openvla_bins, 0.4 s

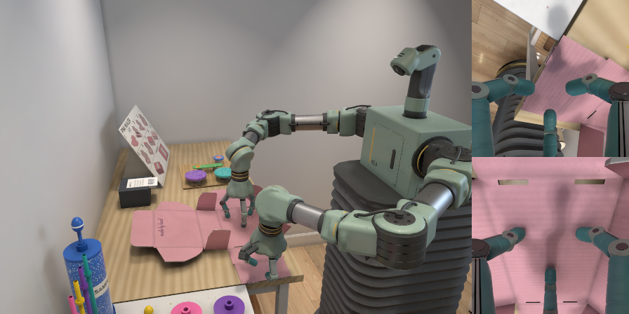R 16 210 1231, 1 93 37, 95 10 -29, 75, tips 0 -45 146, 40 23 146, -39 23 147. L 80 305 960, -4 83 56, -95 -20 23, 43, tips 0 30 133, 26 -15 132, -25 -15 132. Base. Camera 677, -1 -93 -38

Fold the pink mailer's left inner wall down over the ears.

128 128 128 128 128 128 145 128 128 128 128 128 128 127 129 127 125 143 141 128 128 128 98 128 132 130 132 125 131 123 126 132 128 128 128
